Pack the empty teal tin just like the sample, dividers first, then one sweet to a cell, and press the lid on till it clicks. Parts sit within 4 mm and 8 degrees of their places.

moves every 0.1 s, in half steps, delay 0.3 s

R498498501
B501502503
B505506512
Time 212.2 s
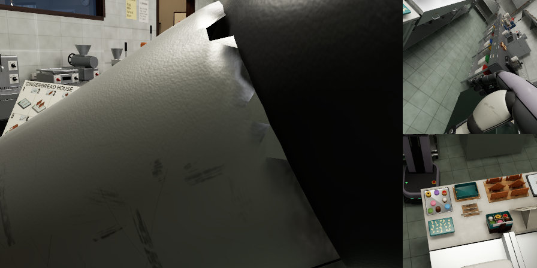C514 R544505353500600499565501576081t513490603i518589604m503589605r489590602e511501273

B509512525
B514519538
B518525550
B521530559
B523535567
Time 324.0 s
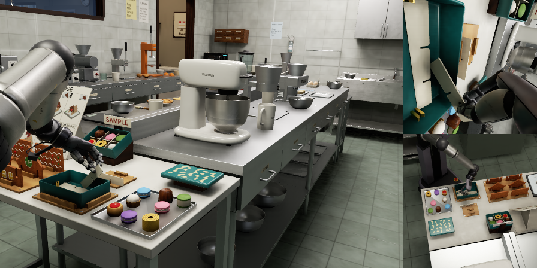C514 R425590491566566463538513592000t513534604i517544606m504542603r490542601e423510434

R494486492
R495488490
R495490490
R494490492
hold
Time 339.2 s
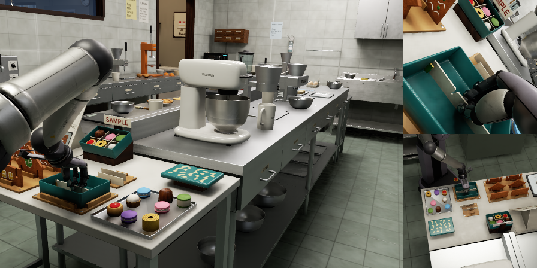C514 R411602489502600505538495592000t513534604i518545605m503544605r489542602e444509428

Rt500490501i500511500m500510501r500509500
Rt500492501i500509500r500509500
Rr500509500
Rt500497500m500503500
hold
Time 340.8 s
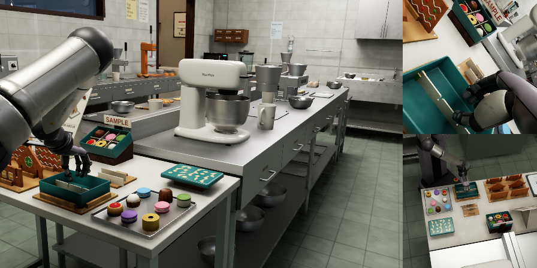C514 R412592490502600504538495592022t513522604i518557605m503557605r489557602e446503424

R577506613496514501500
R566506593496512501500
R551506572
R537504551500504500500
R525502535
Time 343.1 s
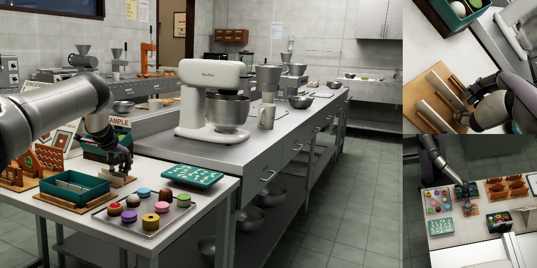C514 R435603522500600498550501587022t513522604i518557605m503557605r489557602e441526435

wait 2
Rt500505500i500494500m500495500r500495500
hold
Ri500494500m500495500r500495500
Rt500504500i500494500m500495500r500495500
Rt500504500i500494500m500495500r500495500
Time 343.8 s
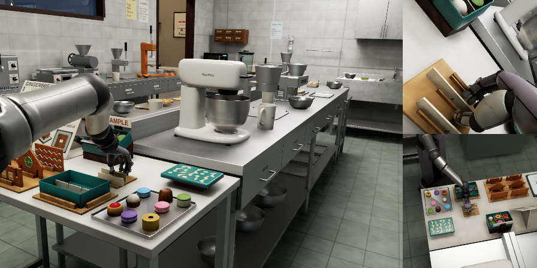C514 R435604522501600498550501587020t513523604i518556606m503556605r489557602e441526435

Rt500504500i500494500m500495500r500495500
Rt499504500i500493500m500495500r500495500
Rt499504500m500495500r500495500
Rt500504500m500500499r500495500
R497498497t500503499i499497499m501498499r500493500
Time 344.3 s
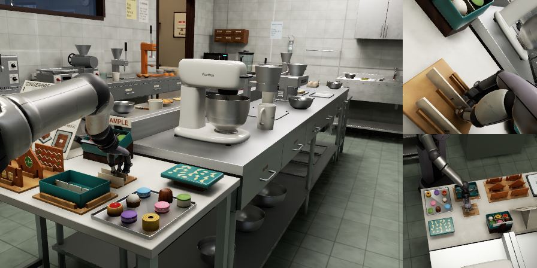C514 R435604522500600498550501587005t513530604i518547606m503548605r489548602e441526435

Rt501508497i499495498m501496498
Rt502513495i499492497m501494498r501497499
R497490497t502515494i499492496r501497498
R494476498i499491496m500494497r501496498
R495448496502506499500r501497498
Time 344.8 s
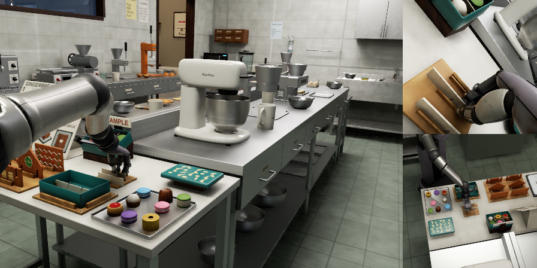C514 R435603522501600498550501587001t513531605i518543606m503547606r489542603e441526435

R495416494502514499500t501514495m500498499
R487410473501532498500
R470426439500552500500
R457454408501570498500r500499500
R449476393501578496500
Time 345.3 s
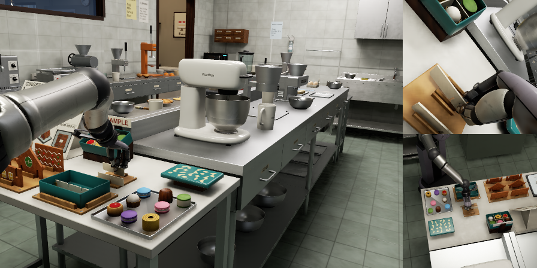C514 R435597522501600499552500585000t513533604i518543605m503543604r490541602e441522434

R450488389501582496500
R453494392501582496500
R454498388501582496500
R451500385501580496500
R455506394499568498500
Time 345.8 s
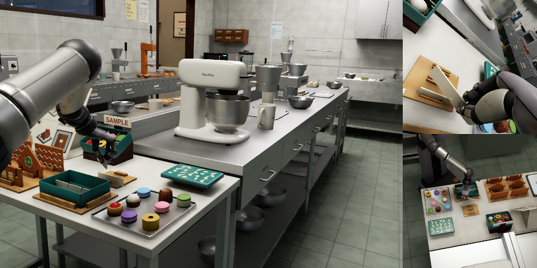C514 R427587506501600500585499553000t513533604i518543605m504543605r490542603e437508431

R467512423499550498500
R479518452498532499500
R488518471498518499500
R492512485500510500500r500497499
R494506492500506500500
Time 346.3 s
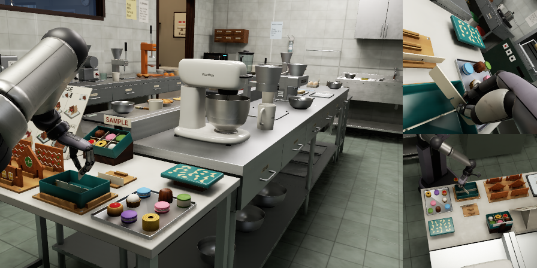C514 R419587484503600500600497505000t513533604i518543605m504543605r490542603e431504430

R495504494
hold
hold
Rt500513495r501497499
hold
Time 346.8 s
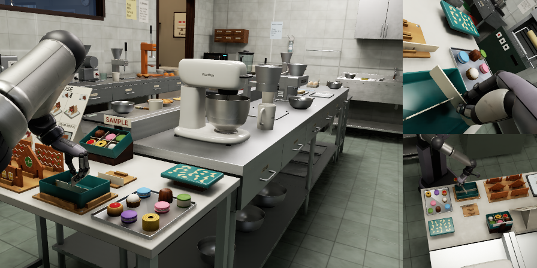C514 R418590480503600499600497495000t513533604i518543605m504543605r489541602e430505431

hold
R498500499498502499500
R500504500498502501500
R499512502498504501500
R498518501498506501500
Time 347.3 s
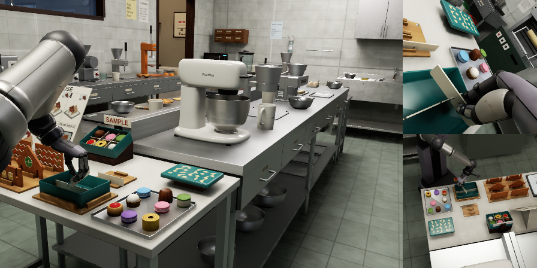C514 R418591480503600499600497495000t513533604i518543605m504543604r489540603e430505431

R496520501500520500500
R494516500500536500500
R492514500500546500500
R491512502500548500500
R493514502500538500500
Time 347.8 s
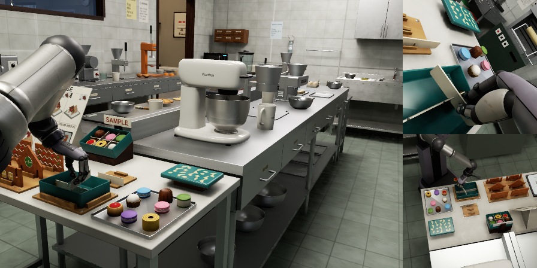C514 R418593481502600498600498491000t513533604i518543605m504543604r489540603e429508433

R496516501500524500500
R500516500500512500500
R500514500t499513495m500499500r501497498
R501510498
hold
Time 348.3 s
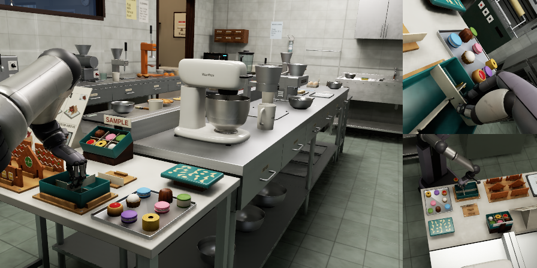C514 R416597481501600497593498463000t513533604i518543605m504543604r489540603e426515436

hold
hold
R501502498
R501504498499500502500
R499508498
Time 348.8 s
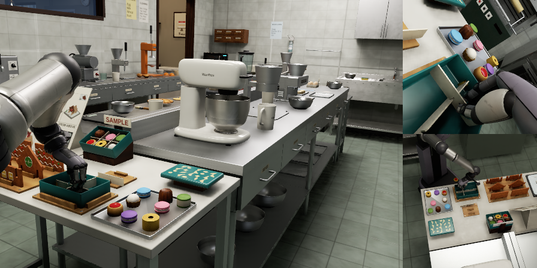C514 R417599481501600497592498461000t513533604i518543605m503543605r490540602e425516436

R499510498
R497512497
R497514497
R497514497
R497512497
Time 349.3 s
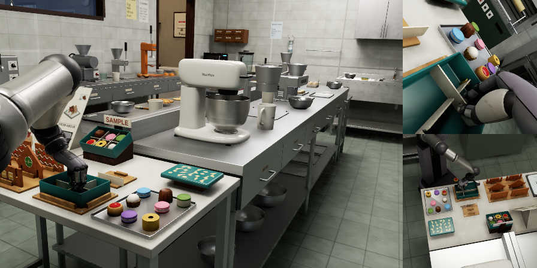C514 R417600481500600497592499461000t513533604i518543605m503543605r490540602e425517436

hold
hold
hold
Rt499507498i500495499r500499499
Rt499500500i500499500m500499500r500499500
Rt500498500i500501500m500502500r500501500
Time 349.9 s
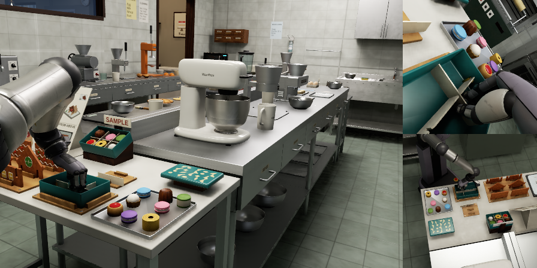C514 R416603481500600497592498461000t513533604i518543605m503543605r490540602e425519437

Rt500497500i500505501m500503500r500503500
Rt500497500i500506500m500505500r500505500
Rt500493499i500512499m500509500r500513500
Rt500491499i500515499m500511500
Rt500494500i500512499
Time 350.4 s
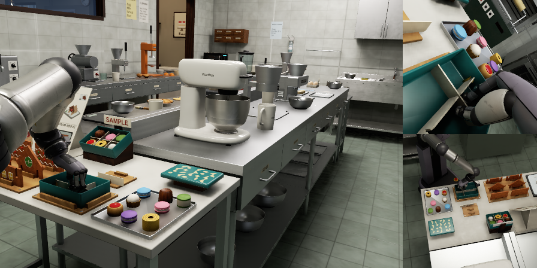C514 R416603481500600497592498461002t513530605i518544606m503545605r490542602e425519437

Ri500505499r500506500
hold
R498488499
R498472499
R496450499e503464489
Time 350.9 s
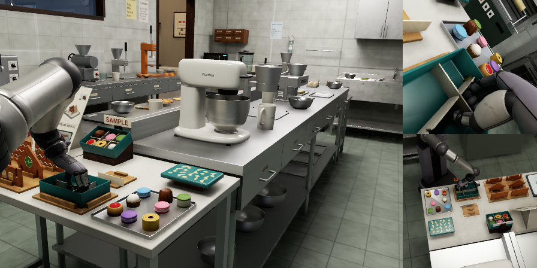C514 R416603481500600496592498461022t513522604i518558605m503556605r490555602e425519437

R497432497e505454485
R504428507500486500500
R518440530499460502500
R531458549499436502500
R536478559501422502500
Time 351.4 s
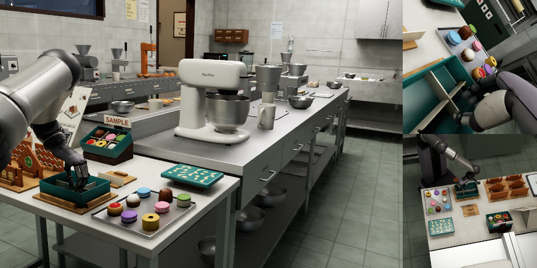C514 R416595481500600497592499461022t513522605i518557605m503556605r490557602e425514436

R537492557502418501500
R535498557502416501500
R534502554502416501500
R532504552502414501500
R531506551502414501500
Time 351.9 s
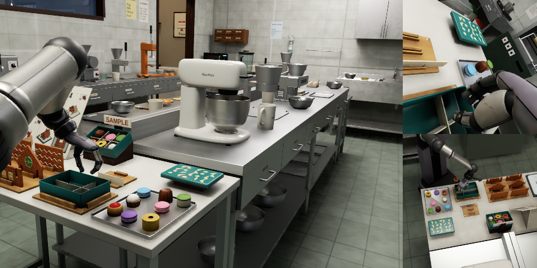C514 R422589492500600497600500507022t513522605i518557605m503556605r490557602e430508433

R531504551502414501500
R531502551502422501500
R529502550502434501500
R527502544502448501500
R521502534502462501500
